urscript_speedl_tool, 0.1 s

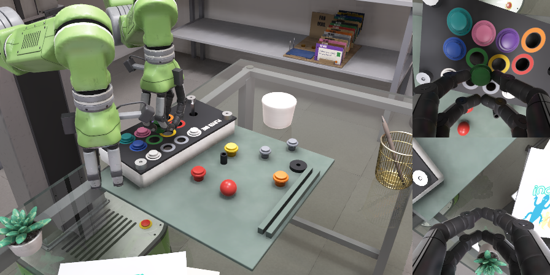R -184 437 541, -3 100 0, 24 1 -97, 0, tips 18 -4 147, 18 6 147, -18 6 146, -18 -5 147. L -99 449 744, 0 100 0, 50 0 87, 26, tips 19 20 147, 18 -22 147, -18 -7 143, -18 7 143. Base. Camera 551, -1 55 84, 100 2 0

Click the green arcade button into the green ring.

speedl(in_tool([0.000, 0.000, 0.000, 0.00, 0.00, 0.00]), a=5) # right
rq_move(255) # right
set_thumb([0.000, 0.000, 0.000]) # right
set_index([0.000, 0.000, 0.000]) # right
set_middle([0.000, 0.000, 0.000]) # right
set_ring([0.000, 0.000, 0.000]) # right
speedl(in_tool([0.044, -0.005, 0.048, -0.01, -0.05, -0.79]), a=5) # left
rq_move(233) # left
set_thumb([0.000, 0.000, 0.000]) # left
set_index([0.000, 0.000, 0.000]) # left
set_middle([0.000, 0.000, 0.000]) # left
set_ring([0.000, 0.000, 0.000]) # left
set_base([0.000, 0.000, 0.00])
